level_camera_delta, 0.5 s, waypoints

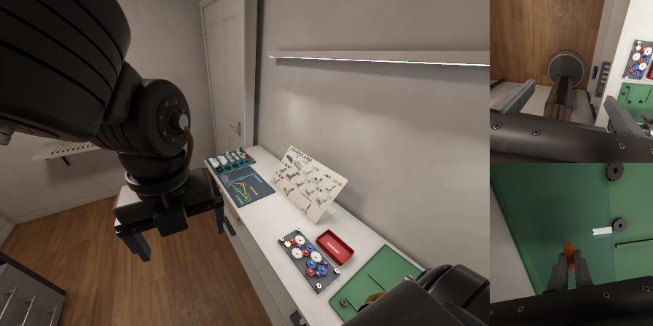R 621 724 115, 0 100 0, -57 0 82, 11. L -103 263 157, 0 100 0, 92 0 39, 110. Base. Head -23 34. Camera 799, 0 57 82, 100 0 0

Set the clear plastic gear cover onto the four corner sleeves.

R370499604501435500489 L499500500500500500500 B500500500
